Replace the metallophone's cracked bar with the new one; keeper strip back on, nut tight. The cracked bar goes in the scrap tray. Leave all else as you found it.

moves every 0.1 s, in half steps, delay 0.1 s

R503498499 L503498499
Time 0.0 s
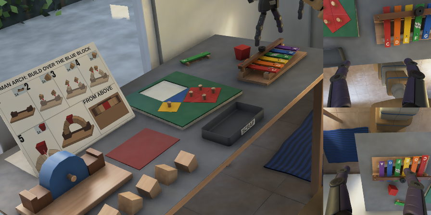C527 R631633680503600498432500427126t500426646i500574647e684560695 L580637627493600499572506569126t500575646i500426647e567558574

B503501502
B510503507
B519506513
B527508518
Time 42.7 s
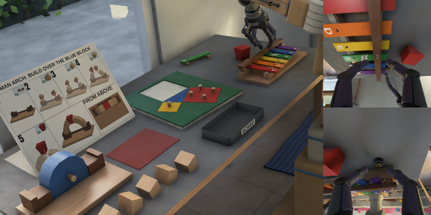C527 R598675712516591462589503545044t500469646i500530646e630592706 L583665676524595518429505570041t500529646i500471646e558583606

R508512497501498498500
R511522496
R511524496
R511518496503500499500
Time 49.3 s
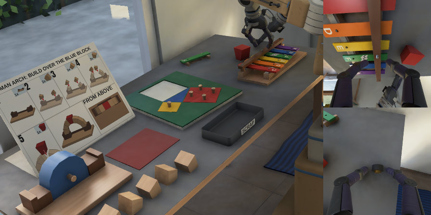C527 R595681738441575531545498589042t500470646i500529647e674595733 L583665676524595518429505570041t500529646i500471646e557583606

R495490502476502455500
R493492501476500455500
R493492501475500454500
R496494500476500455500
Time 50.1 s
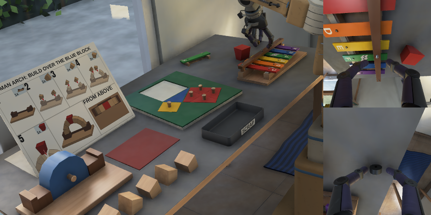C527 R593680740501600499546500589043t500470646i500530647e635593712 L583665676524595518429505570041t500529646i500471646e558583606

hold
hold
hold
hold
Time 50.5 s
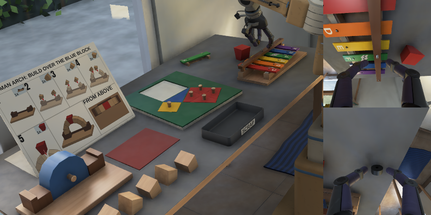C527 R592679739505600497546500589043t500470646i500530647e628598704 L583665676524595518429505570041t500529646i500471646e558583606

hold
hold
R507496494
hold
hold
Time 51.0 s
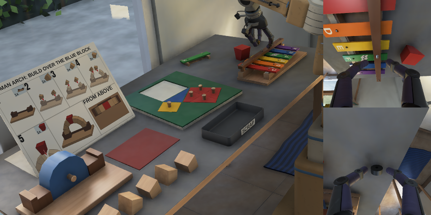C527 R592679739505600497546500589043t500470646i500530647e628598704 L583665676524595518429505570041t500529646i500471646e558583606

hold
Rt500502500i500497500
Rt500506499i500490498
R505496493t500510500i500495500e493514490
R506498492t500504500i500495500
R508498492501500507500t500503501i500497501e518494523
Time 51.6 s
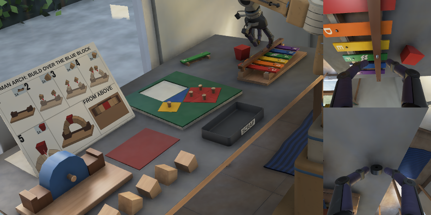C527 R592679740505600497546500589032t500475645i500523646e628599704 L583665676524595518429505570041t500529646i500471646e558583606

R511496494505498513500i500499500e555474564
R511490496511498520500t500507498i500491497e588470587
R506482496516498529500t500501500i500499500e606480586
R505484493519500532500t500506498i500490498e599500568
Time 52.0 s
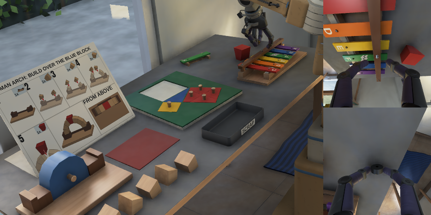C527 R593679739496600501545500589026t500478646i500521646e640594717 L583665676524595518429505570041t500529646i500471646e558583606

R506490492521500538500t500512496i500482494e600512555
R508496492523498543500t500516494i500476491
R508498492523498543500i500479491
R509500491523500543500i500479492
